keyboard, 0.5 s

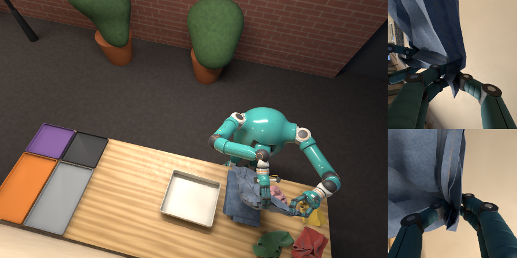R 402 1066 179, 5 41 -91, -10 -90 -42, 2, tips 0 -11 145, 12 8 148, -12 8 148. L 543 1066 144, -85 6 -52, 52 6 -85, 0, tips 0 7 144, 12 -8 146, -12 -5 146. Base. Camera 2483, 5 87 48, 100 -5 0

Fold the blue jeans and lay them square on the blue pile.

R> x2 B -1 0 0.0
